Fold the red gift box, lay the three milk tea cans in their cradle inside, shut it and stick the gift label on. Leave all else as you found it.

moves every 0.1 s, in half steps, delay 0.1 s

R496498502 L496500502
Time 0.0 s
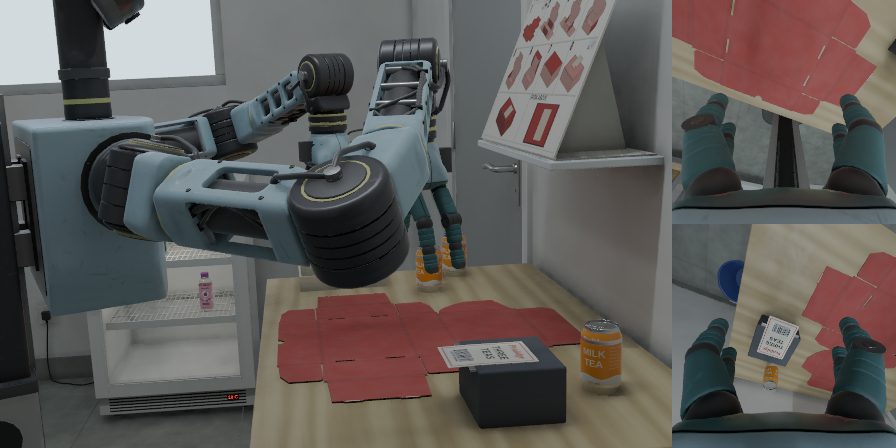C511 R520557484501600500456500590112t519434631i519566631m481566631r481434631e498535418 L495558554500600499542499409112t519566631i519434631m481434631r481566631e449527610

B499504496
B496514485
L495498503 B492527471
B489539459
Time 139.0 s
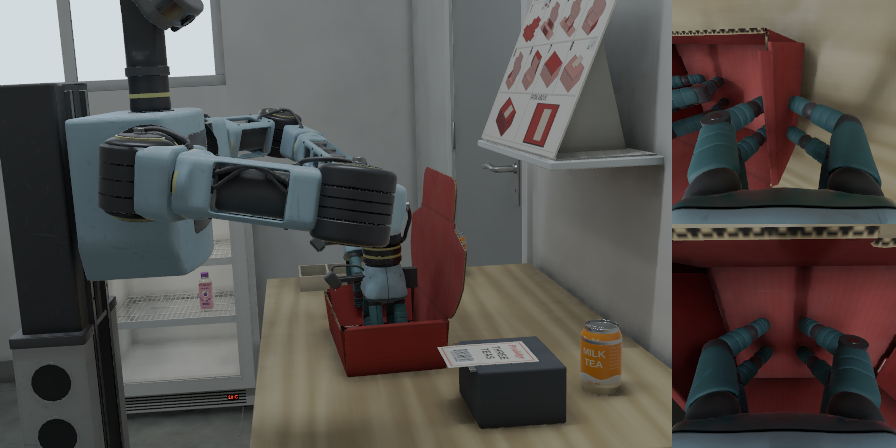C511 R514608543501600500488500599028t519478631i519523631m481522631r481478631e501540468 L509602580505592461491539591011t519510625i519482629m481482629r481509623e469531665

Rt500501500 Lt500496499i500523488m500523488
Ri500501500 Li500524488m500524488r500487496
Lt500496500i500525487m500525487r500487496
Lt500495499i500526486m500526486r500486495
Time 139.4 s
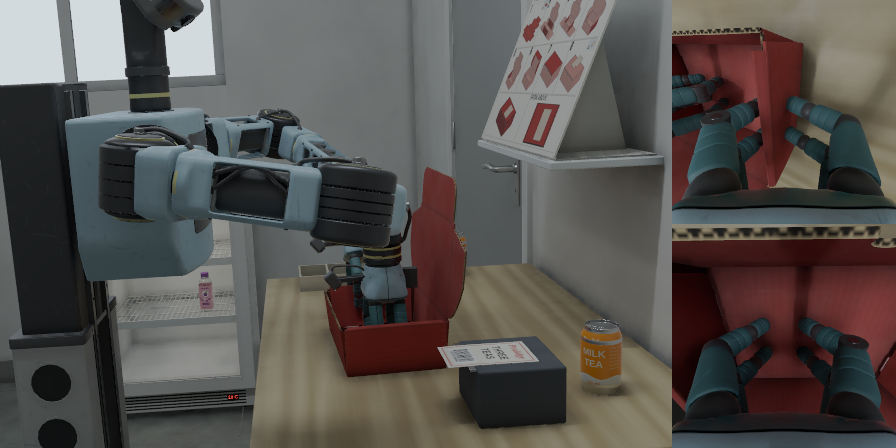C511 R514608543501600500488500599028t519478631i519523631m481523631r481478631e501540468 L509602581505592460491540591010t519509624i519483629m481483629r481508623e468531666

Li500527486m500527485r500485495
Rm500502500 Lt500494498i500528485m500528484r500484494
Ri500500501 L502500499500500500500i500528484m500529483r500483493
Rm500501500 Lt500493498i500529483
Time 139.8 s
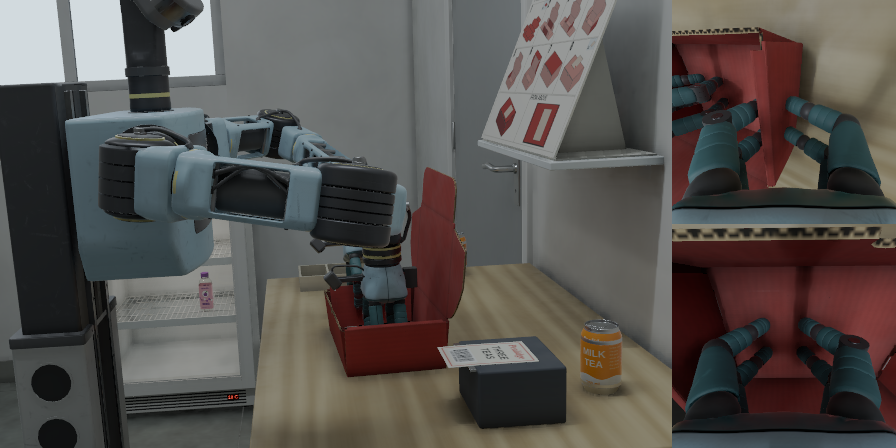C511 R514608543501600500488500599028t519478631i519523631m481523631r481478631e501540468 L509602581505592461490540591008t519508624i519484629m481484629r481507623e468531666

Rr500498501 Lt500493497i500529482m500530481r500482491
Lt500491496i500530481m500531481r500480490
Rr500497501 L500500500500500500500i500531481m500531480
Lt500490496i500532480m500532479r500479489
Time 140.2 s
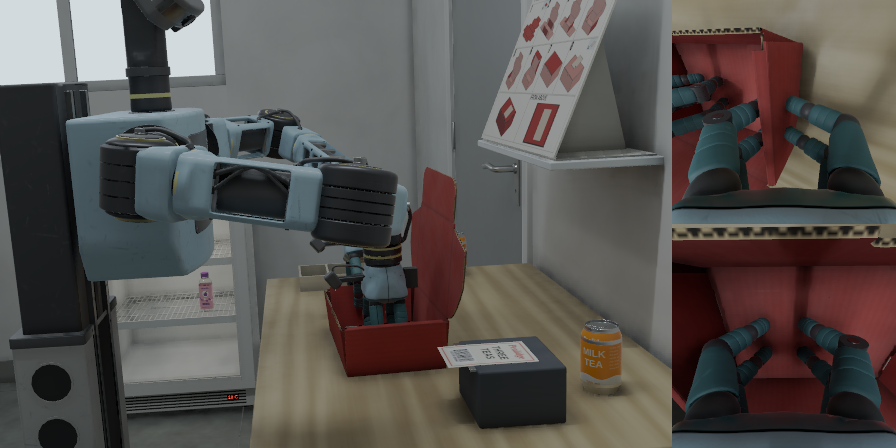C511 R515608543501600500488500599028t519478631i519523631m481523631r481478631e501540468 L509602581505592461490539591007t519508624i519485629m481485629r481507623e468531666

Ri500499501 Lt500490495i500532479m500533478r500478488
Rm500500501 Lt500489495i500533478m500534477r500477487
Lt500491496i500527484m500527484r500482491
Ri500499500 L499506498498502501500t500497499i500510496m500510496r500494497
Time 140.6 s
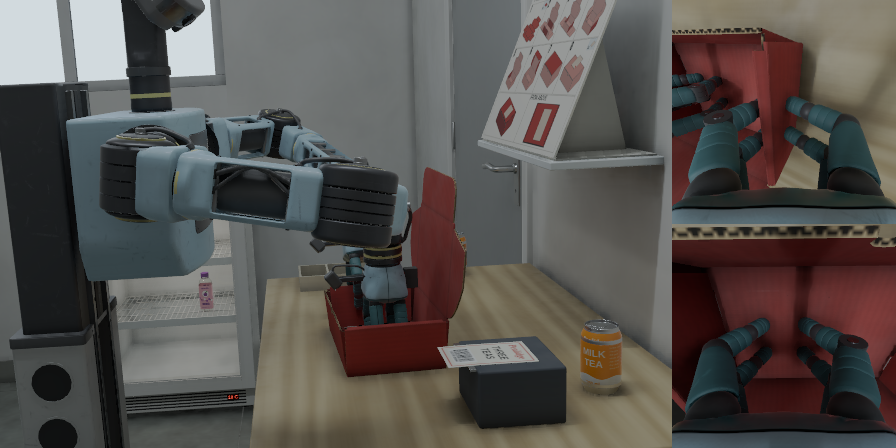C511 R515607543501600501488500599028t519478631i519522631m481523631r481478631e501540468 L509602581505592462490539592007t519508624i519485629m481485629r481507623e468531666

L499510498496502502500t500501500i500499500m500499500r500501500
L499512498t500503501i500497500m500497500r500503501
hold
hold
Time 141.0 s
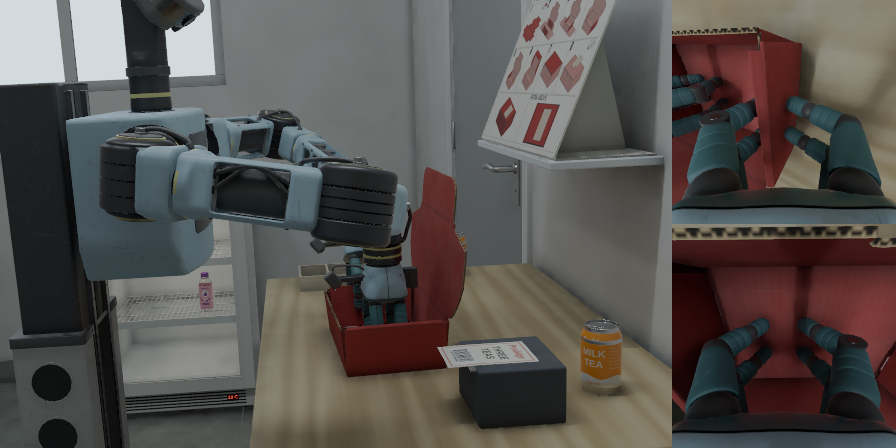C511 R514607543501600500488500599028t519478631i519522631m481522631r481478631e501540468 L509602581505592460490540591014t519510625i519480630m481480630r481509623e468532666

Lt500501500i500502499
Rr500498501 Lm500502499r500501500
Li500503499m500503499
hold
Rm500499500 Li500503499m500503499
Li500504499
Lm500503499
Lr500500501
Li500504499m500504499
Lt500500503i500514496m500514496r500497503
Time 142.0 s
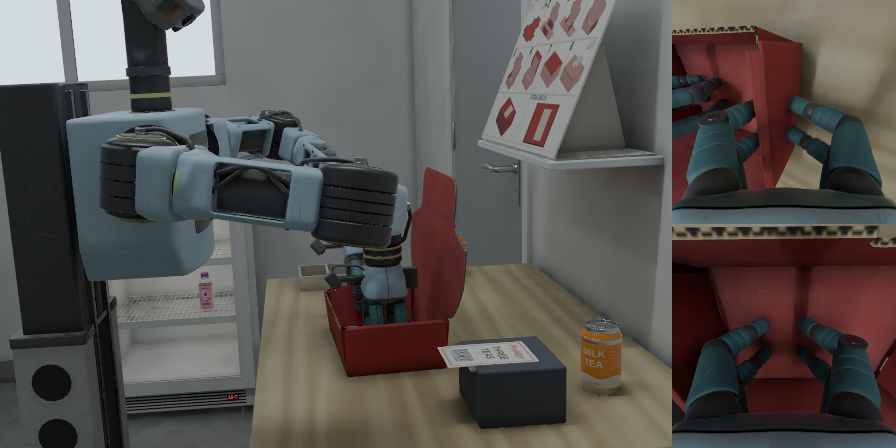C511 R514608543501600500488500599028t519478631i519522631m481522631r481478631e501540468 L509603580505591460491540591015t519512625i519480629m481480629r481511624e468532666

Lt500489497i500531485m500531485r500480492
Ri500500499 Lt500479490i500541473m500541473r500468480
Rt500502500m500499499 Lt500480488i500536475m500536475r500468478
Rr500499501 Lt500482490i500532478m500532478r500470479
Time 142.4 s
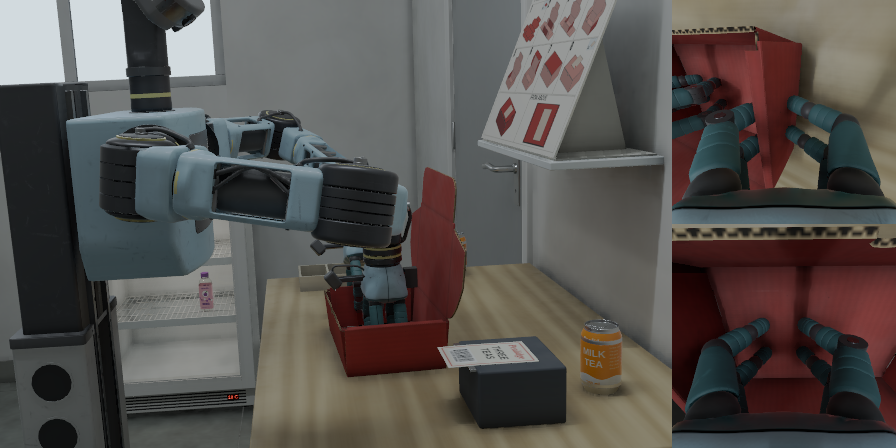C511 R514608543501600500488500599028t519478631i519522631m481522631r481478631e501540468 L509603581505592460490540591003t519509626i519489628m481489628r481508625e468532666

hold
Rt500502501i500500501
Rm500499500r500498501 Li500532477m500532477
Rt500501501
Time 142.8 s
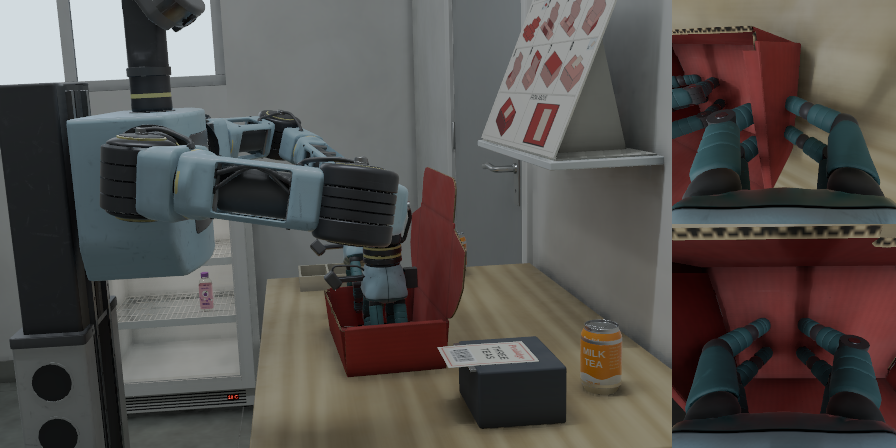C511 R515608543501600499488501599027t519479631i519522631m481522630r481479631e501540468 L509603581505592461490540591003t519508625i519489628m481488628r481507624e468532666

hold
Rr500497501
Rm500500501
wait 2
Rm500501500 L500506500494502501500t500488494i500526484m500526484r500476485
Rt500501500 L501514502488502499500t500493497i500518490m500519490r500483491
Rt501500500i500501500r500497501 L500522504486502498500t500496499i500514494m500514494r500487494
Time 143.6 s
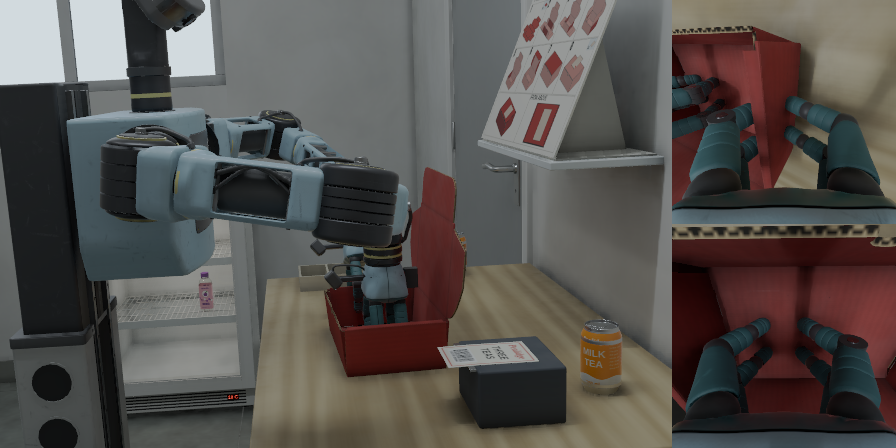C511 R515608543501600500488500599027t519478631i519522631m481521631r481478631e501540468 L509603581505591459491541591003t519508625i519488628m481488628r481507624e467532666

L501528506487500500500t500498500i500511495m500511495r500490496
L501534506491500500500t500501501r500496500
L500538504t500503502i500511495m500511495r500499502
Rt500500501m500501501r500496501 L499536503t500504502i500511495m500511495r500502503
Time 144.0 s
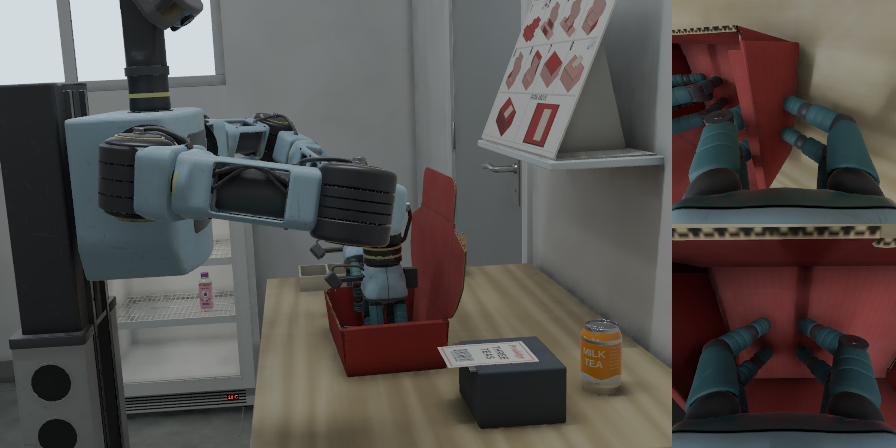C511 R514608543501600500488500599027t519479631i519522631m481522631r481479631e501540468 L509605582506588453491547588006t519507625i519485629m481485629r481504622e465534668

L499530503i500510496m500510496r500502503
Rt500499500 Lt500502501i500509497r500502503
L499524503m500509497
Lt500501501i500509497r500502503
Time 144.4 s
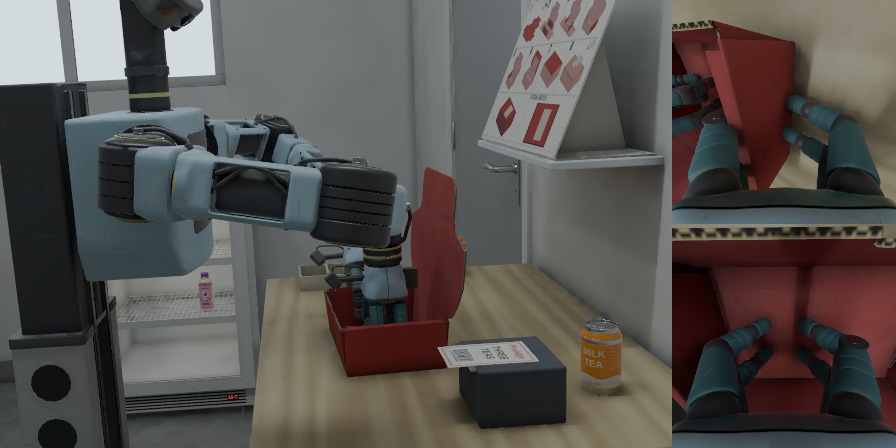C511 R514608542501600500488500599027t519479631i519522631m481522631r481479631e501540468 L509607581507588453491548587010t519511627i519485628m481485629r481506624e465535668

Rt500498501i500500501 Lm500508497
Lt500501500i500508497r500502502
Lt500501500i500508498m500508498
R501500502500500500500 L501502502500500500500
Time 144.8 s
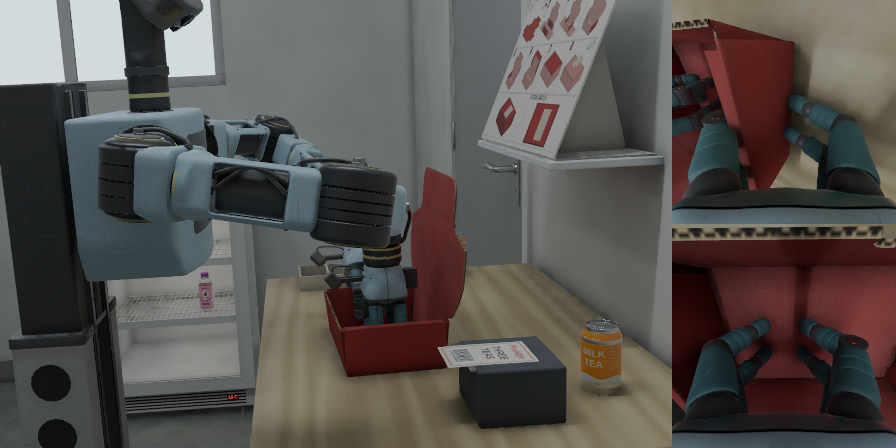C511 R514608543501600501488499599027t519478631i519522631m481522631r481478631e501540468 L509608581506588453491547588011t519512628i519484628m481485628r481508625e465535667

Rr500496502 L501500502
hold
R500502500
Rr500497501
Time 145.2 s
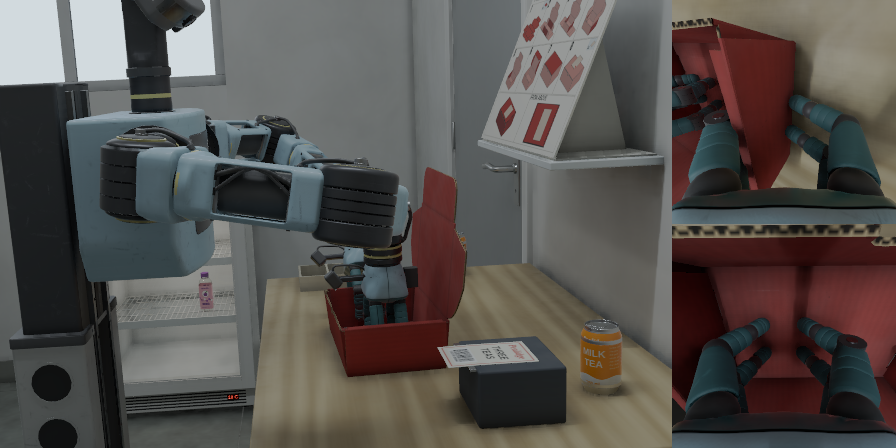C511 R515607543501600500488500599028t519478631i519522632m481522632r481477632e501540468 L509607581507588453491547588010t519512628i519486628m481486629r481509626e465535667

Rm500500499
R499510498i500500499r500497500 L498512505
R500518496 L499524512499500503500
R500520496r500498500 L500526513
L500526513
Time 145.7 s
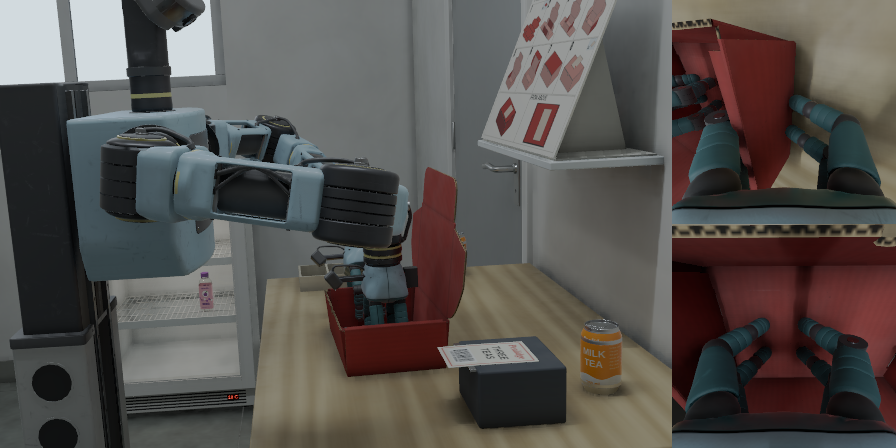C511 R515608543501600501488500599028t519479631i519522631m481522631r481478631e501540468 L509608581507588453491548588011t519512628i519485629m481485629r481509626e465535667

L499524512
R502502504 L504502503500500500500
Rt500496501i500498500r500495501 Li500508498
hold
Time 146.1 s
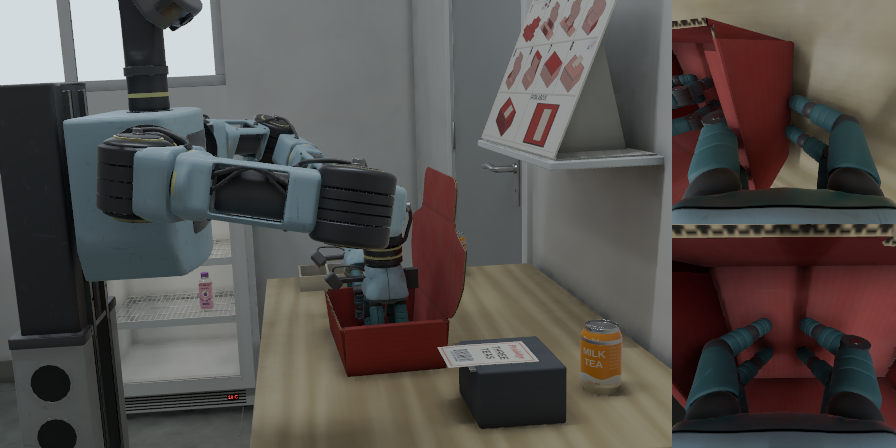C511 R515608542501600500488500599028t519479631i519523631m481522631r481479631e501540468 L509608582506589454491546588011t519512628i519485628m481485629r481509627e465535667

R501502502r500496501 Lm500507498
Rt500497501
L497506504498500501500
R498508496r500497501 L496516506497500504500
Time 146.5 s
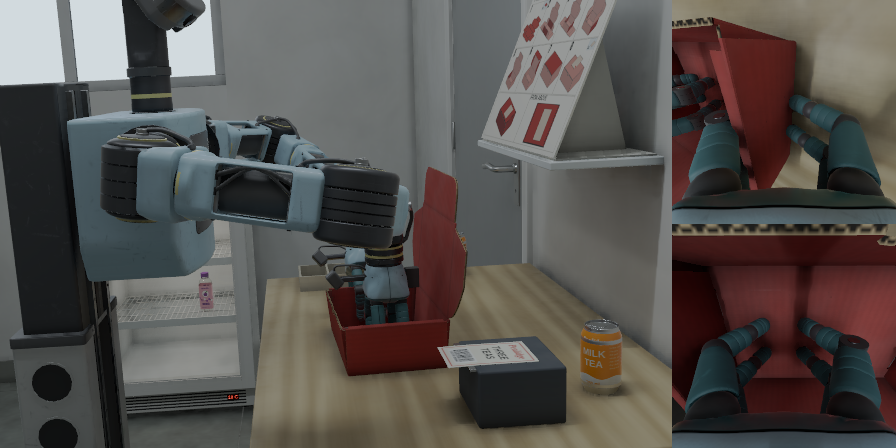C511 R515608543501600500488500599028t519478631i519522631m481522631r481477631e501540468 L510608582507588454491547588010t519513628i519486628m481486629r481510627e465535667

R496516497r500498501 L495526509
L495528509497500504500
L495526509
R497516499t500496502r500498502
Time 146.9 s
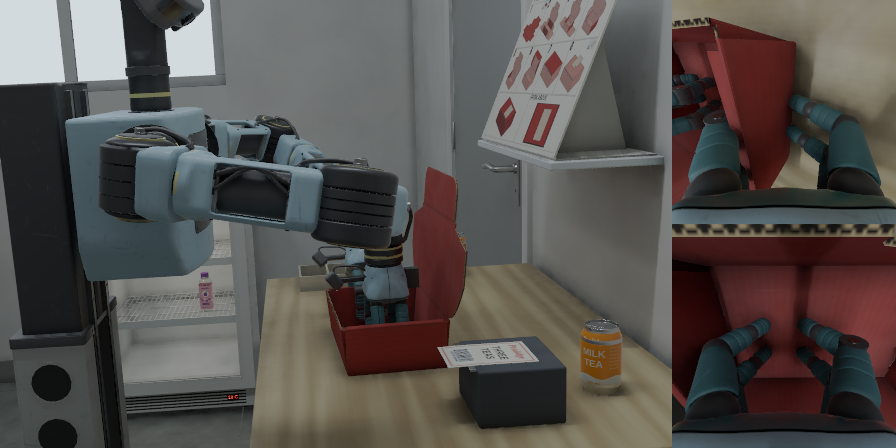C511 R515608543502600500488500599027t519479631i519522631m481522631r481478631e501540469 L510608582506588453491547588011t519513628i519485628m481485628r481510626e465535667

hold
Ri500500501
Rt500495502
R496514502t500494502 L498516505t500501501i500506499m500506499r500500501
R496506500 L503502501499500503500t500505501i500501500m500501500r500505502
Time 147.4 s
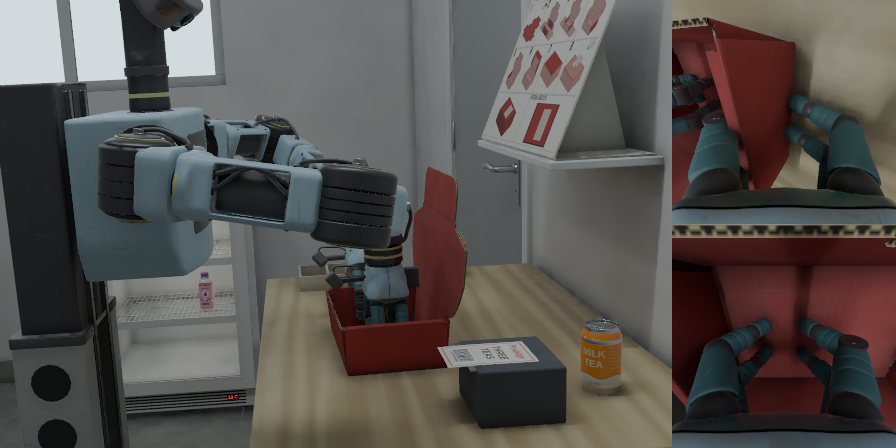C511 R515607542502600500488500599026t518480631i519522631m481522631r481478631e501540469 L510608582506588453491547588011t519513628i519485628m481485628r481510627e465535667

R497496499r500497501 L505490497504500503500t500509502i500494502m500494502r500512504
R497486499t500494501 L504484494511500504500t500510503i500491503m500492503r500513504
R496464497 L503468492519500502500t500509503i500491503m500492503r500510503
R496434497t500500499r500500499 L498446490530500503500t500507502i500495501m500495501
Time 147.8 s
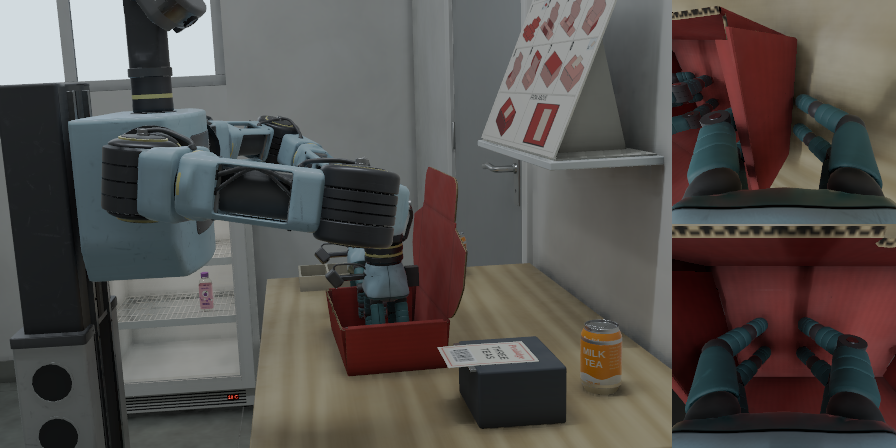C511 R515606543501600500488500599032t518474632i519522632m481522631r481476632e501539468 L511606582504591458490542590029t519523631i519478631m481478631r481522631e468534666

R496410495t500503499r500502499 L498420492535500503500t500503500m500498500e544448468
R493394499t500504499 L498398496537500503500t500500499
R493406499 L500402500529500501500t500499500
R493438499 L498432501t500499500
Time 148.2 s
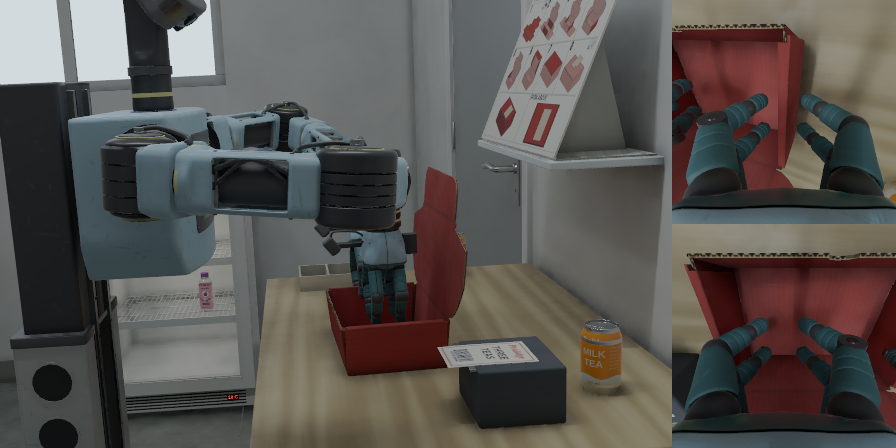C511 R515592542501600501488499599029t518477631i519522632m481522631r481477631e501534466 L511594581503597474489526596033t519525631i519476631m481476631r481524631e472528663

hold
hold
hold
hold
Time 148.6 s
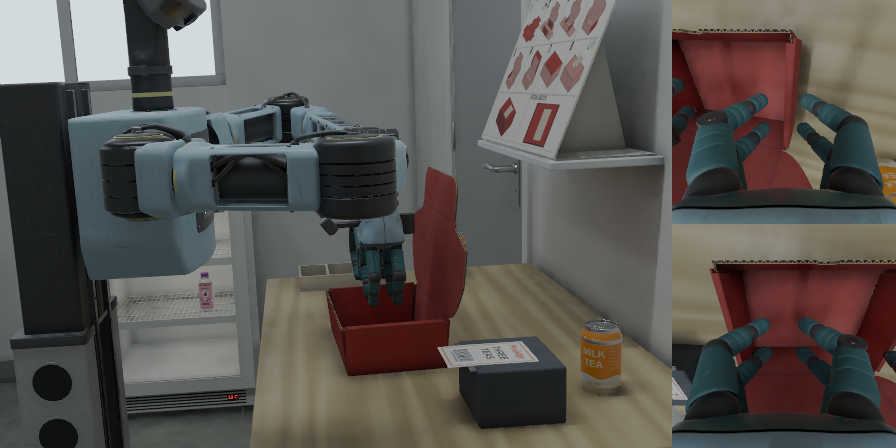C511 R514586542501600501488499599028t518478631i519522632m481522631r481478631e501531466 L511587581502598479489521597032t519525631i519476631m481476631r481524631e474523661

hold
hold
hold
L497502499
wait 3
R511482462497498508500t500495500i500504500m500504501r500496500 L491496533496502497500t500504500i500495500m500495500r500505500
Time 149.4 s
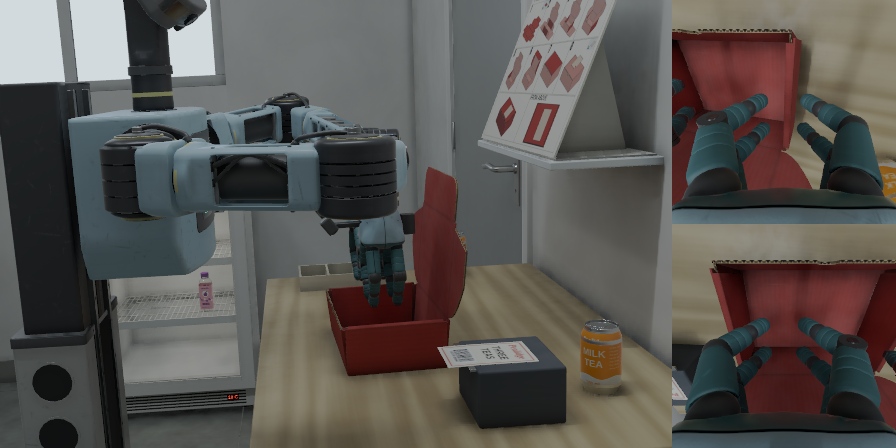C511 R514586542501600501488500599028t518478631i519522632m481522631r481478631e501531466 L511588581502598479489521597032t519525631i519476631m481476631r481524631e474523661

R523462423496496515500t500484500i500516500m500516501r500484500 L484494569490502494500t500516500i500483500m500483500r500517500
R535446388494496520500t500480500i500520500m500520501r500480500e468474433 L476498609490502489500t500527500i500472500m500472500r500528500
R537438372493496523500m500516500 L471504631493502490500t500534500i500465500m500465500r500536500
R539438364494496520500i500509499m500509499 L469510641499502489500t500523500i500472499m500472499r500528499
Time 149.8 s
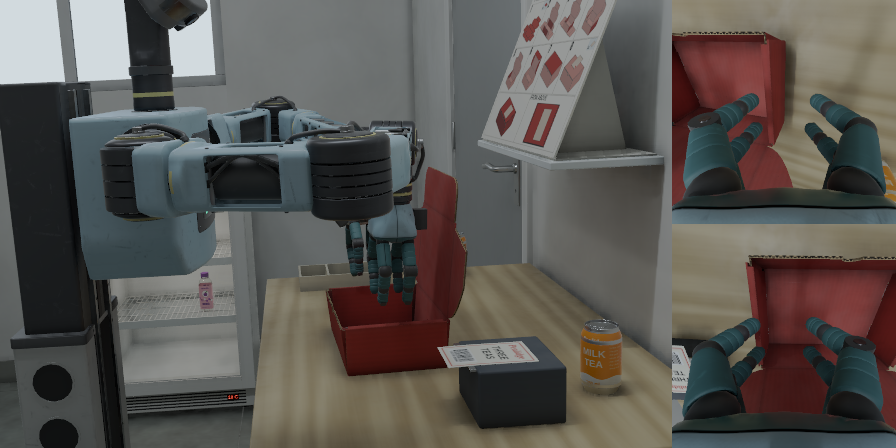C511 R518580530493600498486501599060t518461631i519537632m481537632r481463632e497528456 L508587593506597475491526596073t519546632i519456632m481456632r481543632e457528671

R542438360495494518500 L470514643505502491500t500515499
R549442361498494510500 L470518643512502492500t500506499i500493499
R557446364499494503500 L472520642516502492500
R572452373501494493500 L469522645523500492500
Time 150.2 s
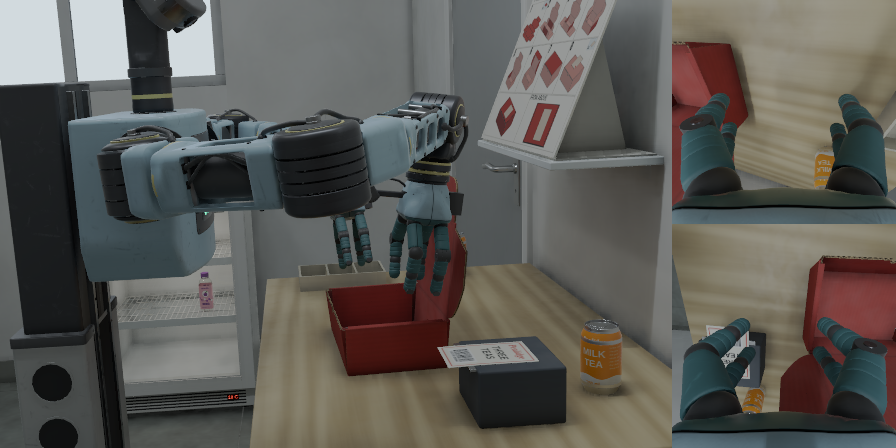C511 R525572510485599497484501599070t518457631i519543631m481543631r481458631e491526448 L504589614511596475494525596112t519566631i519434631m481435631r481565631e438532676

R588464387503494483500e477486475 L468524646524500491500
R608490424504494476500e496490497 L467520644529500491500e403518486
R622514464502496472500 L470514638531500490500e419516483
R631540504503498474500 L476508622527498492500e437512484
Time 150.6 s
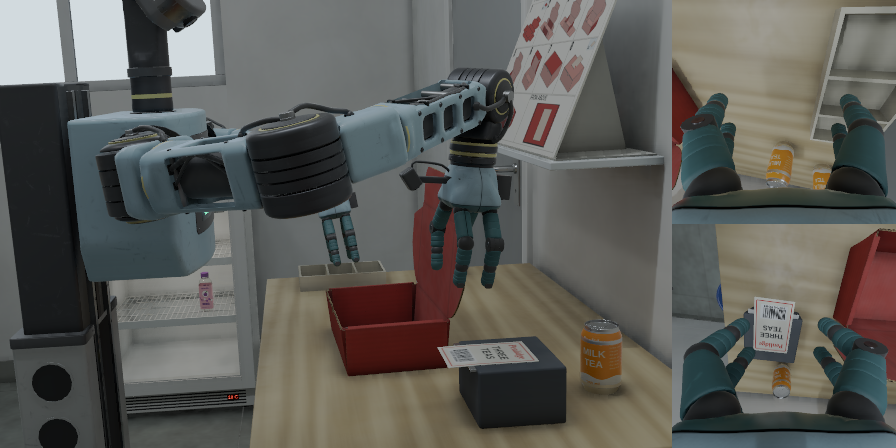C511 R542566491493600499480499598070t518457631i519543631m481543631r481457631e488525444 L499593641517598489495512599112t519566631i519434631m481434631r481566631e416536674

R633556532502498477500 L481506604523498493500e451508486
R633564543502498477500 L488502568
R632564541503498474500 L492500535
R618554526506496466500 L496498511504500500500
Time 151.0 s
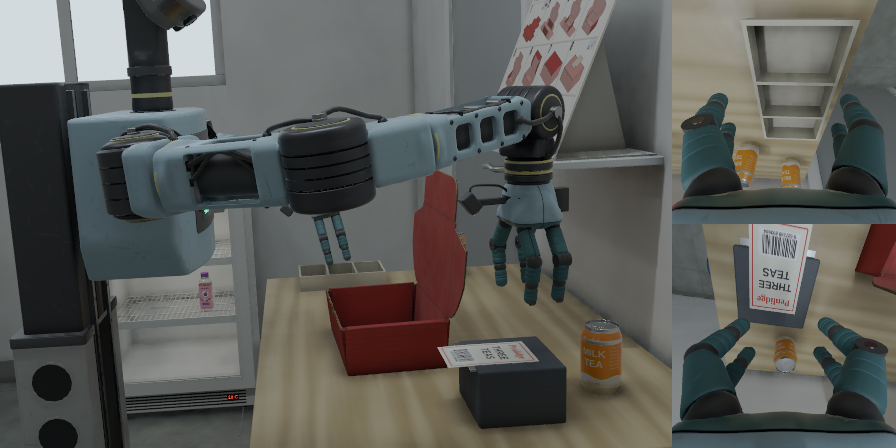C511 R564575496504600501479499598070t518457631i519543631m481543631r481457631e497528457 L496594657521598500495501600112t519566631i519434631m481434631r481566631e410537672

R598542511506496462500
R562526499504498467500 L497498499
hold
hold
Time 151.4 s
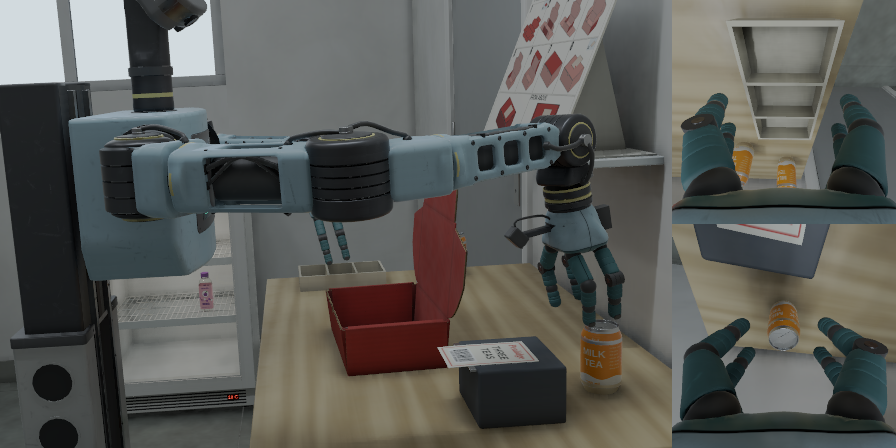C511 R579581498520598504477500597070t518457631i519543631m481543631r481457631e499531461 L496594658520598501495500600112t519566631i519434631m481434631r481566631e409537672

hold
hold
hold
hold
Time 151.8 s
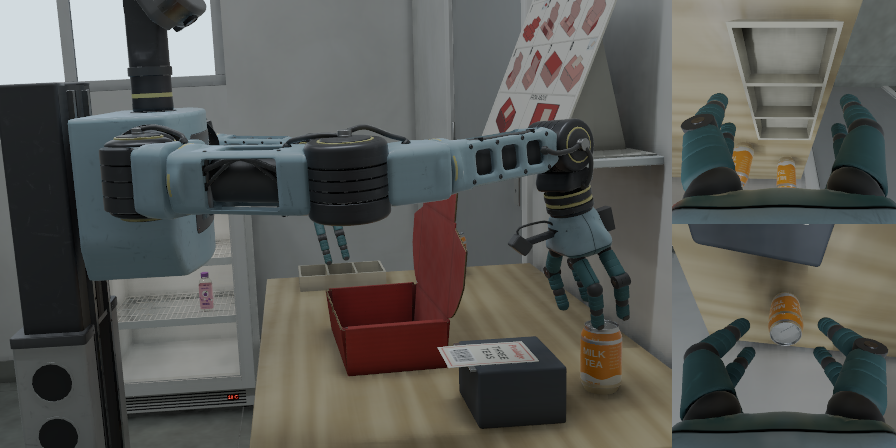C511 R580581498523597505477501597070t518457631i519543631m481543631r481457631e499531461 L496594658520598501495500600112t519566631i519434631m481434631r481566631e409537672

hold
L499498498
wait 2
R504524500 L506516495
R510548502 L513536494
R512564503 L515552495
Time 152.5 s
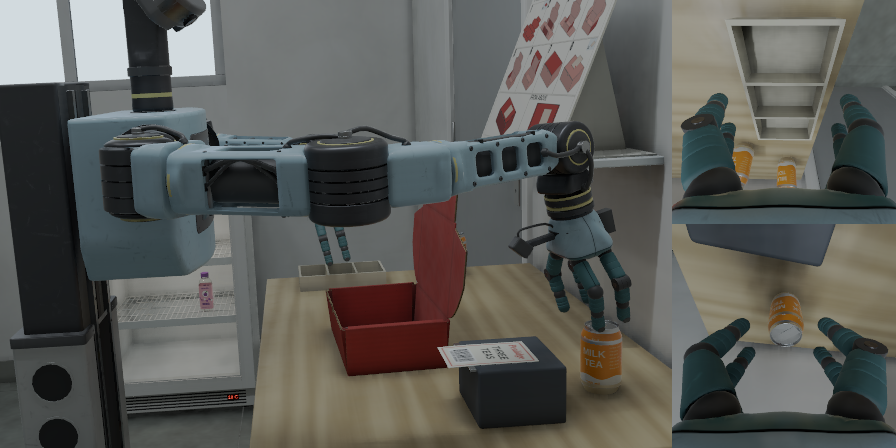C511 R581585499523597505478501597070t518457631i519543631m481543631r481457631e499533462 L497597658520598501495500600112t519566631i519434631m481434631r481566631e411536672

R512566503 L514556496
R510554502 L507552497
R504540500 L501544497
R502524499 L497528499
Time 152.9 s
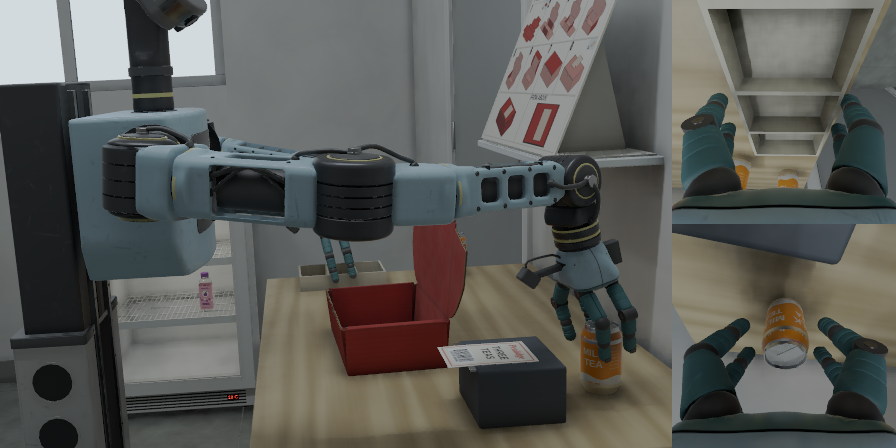C511 R583594499523597505477501597070t518457631i519543631m481543631r481457631e500536464 L499605657520598501495500600112t519566631i519434631m481434631r481566631e414535673

Re503500507
hold
hold
hold
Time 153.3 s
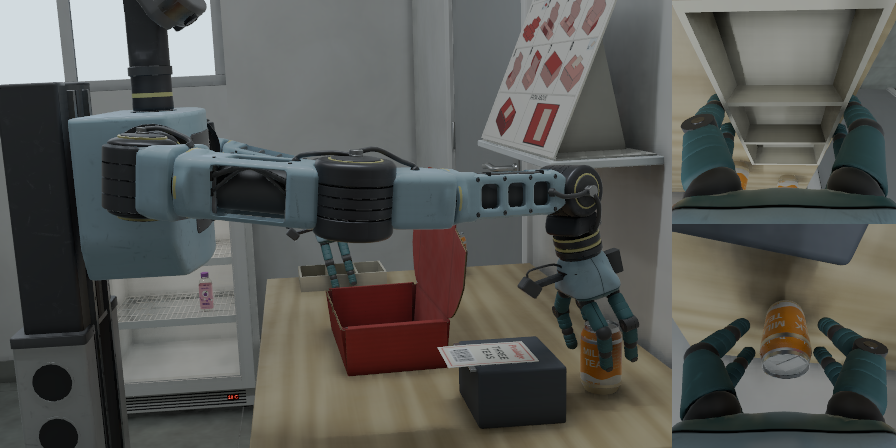C511 R583596499523597505477501597070t518457631i519543631m481543631r481457631e501537465 L499608658520598501495500600112t519566631i519434631m481434631r481566631e415535674

hold
Rt500512500i500488500m500488500r500511500 Lt500488500i500512500m500512500r500488500
Lt500487500
Rt500512500i500488500m500488500r500511500 Lt500498500i500501500m500512500r500492500
Rt500512500i500488500m500488500r500512500 Lt500499501i500505502m500502501r500498501
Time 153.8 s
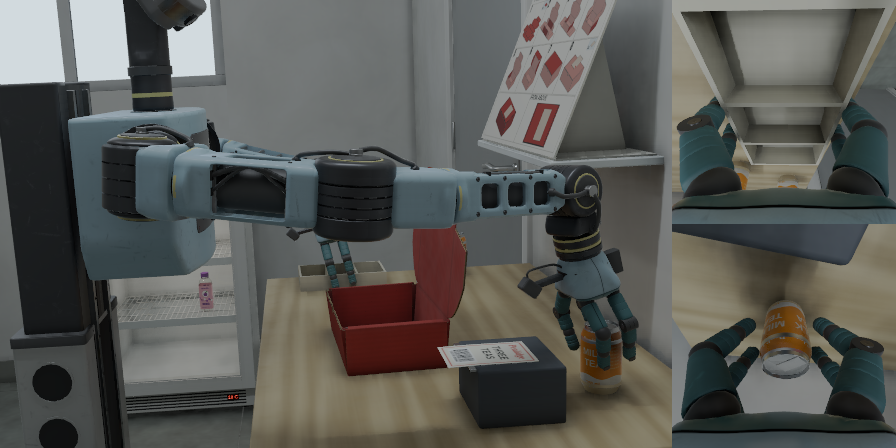C511 R583596499523597505477501597050t518467631i519534631m481534631r481466632e501537465 L499608657520598501495500600104t519559630i519438630m481441631r481559631e415535674

Rt500512500i500488500m500488500r500512500 Lt500494502i500513504m500508503r500491503
Rt500505500m500499500 Lt500487503i500520504m500515504r500483504
Rt500502498i500496498m500493498r500506498 Lt500487503i500520504m500517504r500481504
Rt500506497i500489496m500486496r500512496 Lm500517503
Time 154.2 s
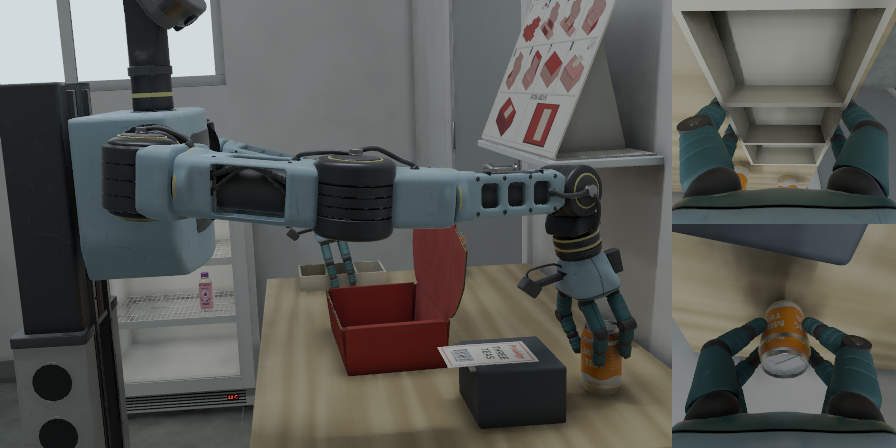C511 R583596499523597505477501597036t519475631i519527632m481529632r481473632e501537465 L499608657520598501495500600103t519559631i519439631m481442632r481559631e415535674

Rt500509496i500485494m500481494r500516494
Ri500486496m500482495
Rt500508498
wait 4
R497494499
hold
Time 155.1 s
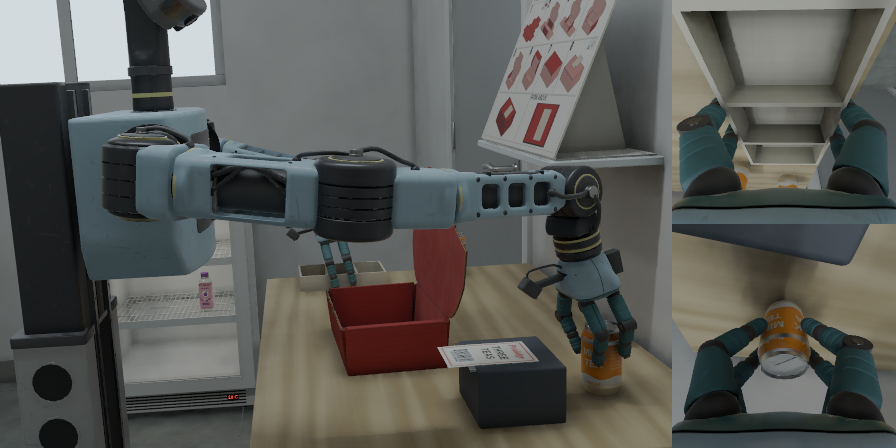C511 R583596499523597505477501597033t519476630i519525630m481527631r481473631e501537465 L499608657521598501495500600103t519559631i519439631m481442632r481559632e415535674

hold
hold
hold
R496484497 L496484500
R496468497 L495468494499502503500e499508498
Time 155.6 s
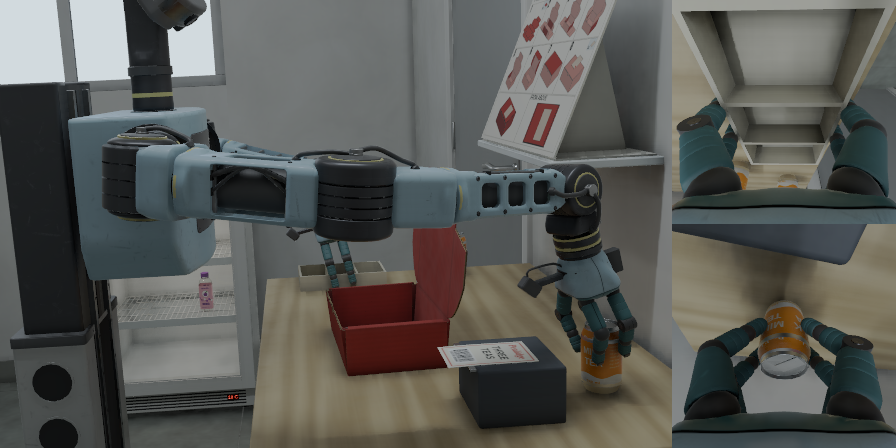C511 R583596499523597505477501597033t519476630i519525630m481527631r481473631e501537465 L499608657521598501495500600103t519559631i519439631m481442632r481559632e415535674

R496434495 L496452455489524514500
R488406494502498499500 L500444411477548526500
R472392487500494500500 L503440377467570533500
R448396478500490500500 L507436361461580534500
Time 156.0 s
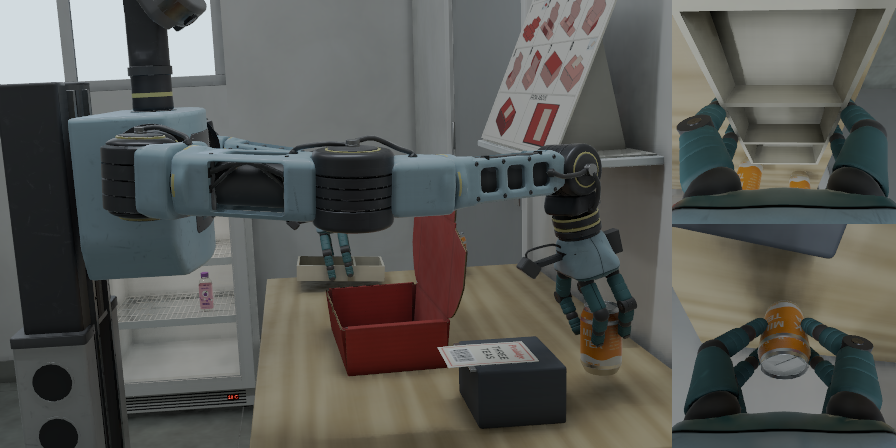C511 R582585499524597505477501597033t519476630i519525630m481527631r481473631e500532462 L499600649511599492510507599103t519559631i519439631m481442632r481558632e422535675

R422410466500484500500e459464422 L509434356459588526500
R402426456501478502500e441470408 L509434356459590515500
R386450450501468502500 L509438356464590499500
R375474446501462502500 L511440355472590482500e598474482
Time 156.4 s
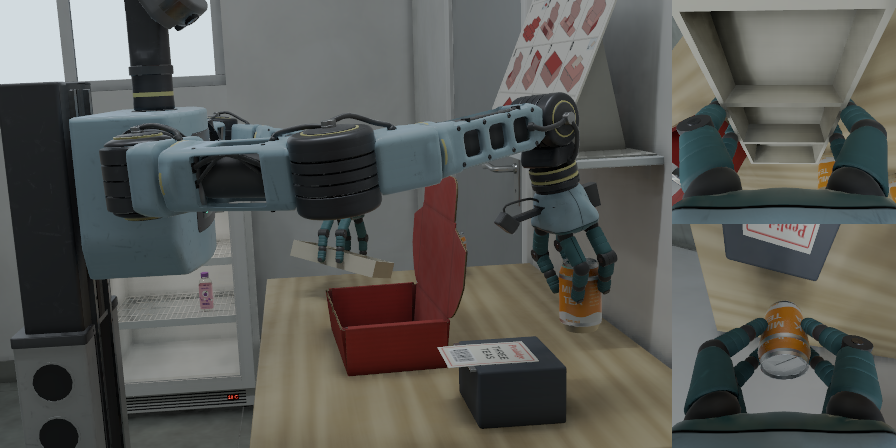C511 R570570494524597507468501595033t519476630i519525630m481528631r481473631e491527447 L500590626488595470553531579103t519559631i519439631m481442632r481558632e440531675

R370488445501460502500 L510442353484586470500
R368494445499458503500 L507446353495582461500
R367502444499458503500 L510454349504574456500
R370508445499458503500 L514466347508566456500
